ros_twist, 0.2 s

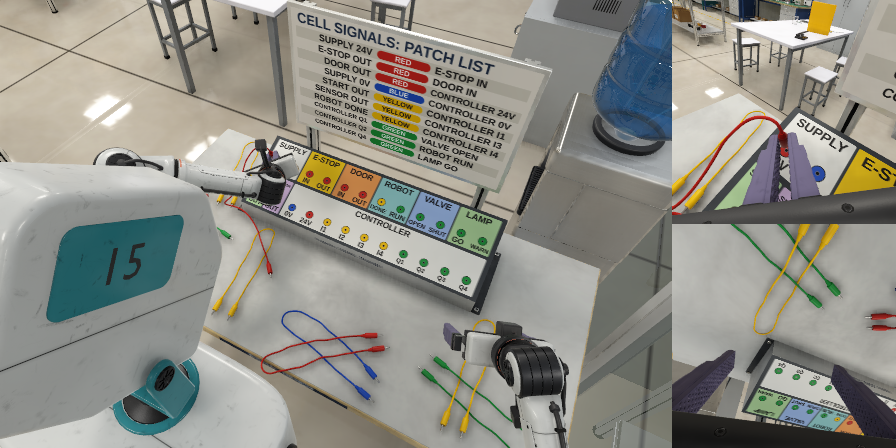R 469 -358 180, 54 20 -82, -34 94 0, 128. L 726 293 142, 73 50 -46, 65 -71 27, 11. Base. Camera 15 -272 981, 55 29 -79, 47 -88 0

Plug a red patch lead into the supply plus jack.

right_twist: {linear: {x: 0.000, y: 0.000, z: 0.000}, angular: {x: 0.00, y: 0.00, z: 0.00}}
right_gripper: {position: 0.128}
left_twist: {linear: {x: 0.019, y: 0.005, z: -0.029}, angular: {x: 0.00, y: 0.00, z: 0.00}}
left_gripper: {position: 0.000}
cmd_vel: {linear: {x: 0.000, y: 0.000}, angular: {z: 0.00}}
